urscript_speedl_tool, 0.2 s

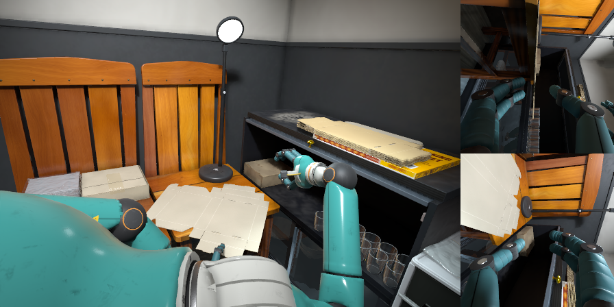R 178 331 731, -37 31 88, -12 -95 29, 39, tips 0 -29 145, 12 27 147, -12 28 146. L 3 597 631, 25 -1 97, -1 -100 -1, 39, tips 0 28 145, 12 -27 147, -12 -28 147. Base. Camera 626, 2 37 93, 100 -5 0

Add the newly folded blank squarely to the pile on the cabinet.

speedl(in_tool([0.109, -0.065, 0.031, 0.09, 0.35, -0.40]), a=5) # right
rq_move(176) # right
set_thumb([0.000, 0.000, 0.000]) # right
set_index([0.000, 0.000, 0.000]) # right
set_middle([0.000, 0.000, 0.000]) # right
speedl(in_tool([0.001, -0.004, 0.074, 0.00, 0.00, 0.00]), a=5) # left
rq_move(176) # left
set_thumb([0.000, 0.000, 0.000]) # left
set_index([0.000, 0.000, 0.000]) # left
set_middle([0.000, 0.000, 0.000]) # left
set_base([0.000, 0.000, 0.00])
